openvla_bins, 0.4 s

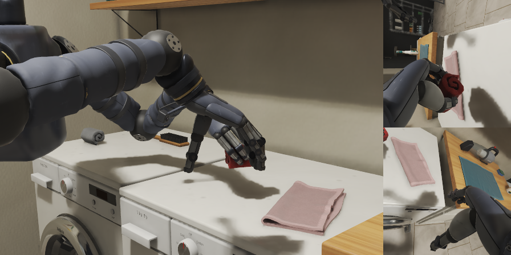R 54 63 852, 3 98 20, 98 -6 18, 96, tips 16 -12 123, 21 106 124, 4 106 125, -13 107 122, -28 104 102. L 110 66 1159, 60 77 23, -13 -19 97, 34, tips 16 -21 125, 21 -70 126, 4 -70 126, -13 -65 122, -27 -64 109. Camera 405, -3 -98 -20

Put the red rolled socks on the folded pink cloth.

128 128 128 128 128 128 255 128 128 128 128 128 128 128 128 128 128 128 128 128 128 128 163 132 103 127 72 117 51 128 128 128 128 128 128 128 128 128 128 128 128 128 128 128
